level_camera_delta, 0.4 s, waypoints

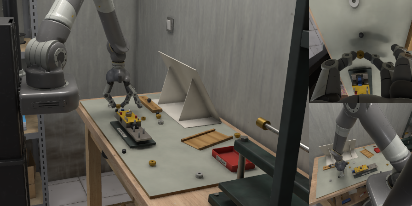R -155 634 1867, 0 100 0, 98 0 21, 19, tips 0 -23 175, 30 95 176, 0 20 177, -30 98 175. Base. Camera 707, 1 32 95, 100 -3 0

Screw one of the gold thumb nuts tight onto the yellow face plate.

R501459476500500500486t500507498i500500500m500488496r500500500
